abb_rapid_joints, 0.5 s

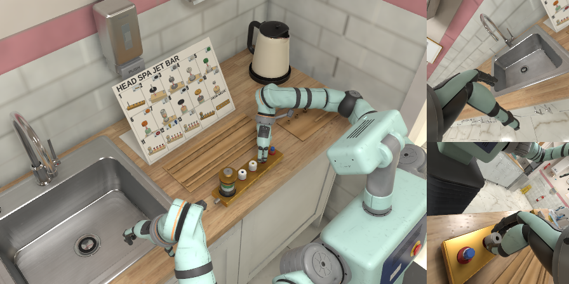R joints 87 47 -55 89 149 -102 -29, 482 -57 54, -1 -1 -100, -52 85 0, 20, tips 13 22 104, 20 54 105, 6 56 104. L joints 133 125 -77 115 136 -125 83, 357 479 271, 0 1 -100, -91 -42 -1, 81, tips 13 10 103, 18 -89 104, 3 -90 105. Torso joints 180. Base. Camera -89 690 1118, 50 -46 -73, -68 -73 -1
T_ROB_R: MoveAbsJ [87.0,47.0,-55.3,89.0,149.5,-102.1,-28.7], vmax, fine, tool0;
T_ROB_R: g_MoveTo 20.2;
T_ROB_R: Set_thumb [12.6,22.4,104.1];
T_ROB_R: Set_index [20.3,54.0,105.1];
T_ROB_R: Set_middle [5.6,56.3,104.4];
T_ROB_L: MoveAbsJ [132.6,124.9,-76.8,114.7,136.1,-124.8,83.1], vmax, fine, tool0;
T_ROB_L: g_MoveTo 80.6;
T_ROB_L: Set_thumb [12.7,10.3,103.3];
T_ROB_L: Set_index [17.8,-89.0,104.3];
T_ROB_L: Set_middle [3.4,-89.5,105.2];
Set_torso [179.7];
Set_base [0.0,0.0,0.0];

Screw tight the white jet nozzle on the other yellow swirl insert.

T_ROB_R: MoveAbsJ [88.6,61.1,-61.9,115.1,105.7,-69.5,33.6], vmax, fine, tool0;
T_ROB_R: g_MoveTo 4.4;
T_ROB_R: Set_thumb [14.6,35.3,100.1];
T_ROB_R: Set_index [19.2,47.2,103.3];
T_ROB_R: Set_middle [5.1,50.4,102.6];
T_ROB_L: MoveAbsJ [132.6,124.8,-76.8,114.7,136.0,-124.7,83.1], vmax, fine, tool0;
Set_base [0.1,0.1,0.0];
